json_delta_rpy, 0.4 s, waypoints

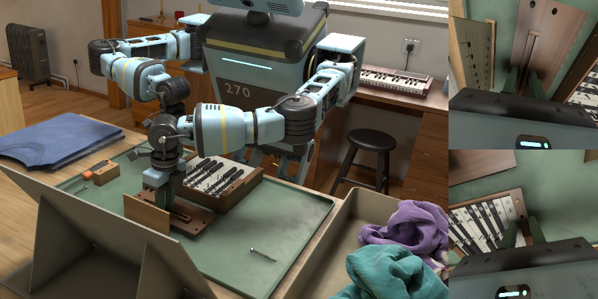R 417 -80 77, 0 0 -100, 0 -100 0, 27. L 583 24 42, 0 0 -100, -100 0 0, 24. Base. Camera 1267 585 649, -77 -45 -44, -53 85 5

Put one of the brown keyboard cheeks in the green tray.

{"right": {"position": {"x": 0.2, "y": -0.4, "z": -13.5}, "rotation": {"roll": 0.0, "pitch": -0.1, "yaw": 0.0}}, "left": {"position": {"x": -0.2, "y": 0.0, "z": 0.3}}, "base": {"forward": -0.1, "left": 0.0, "turn_left": 0.0}}
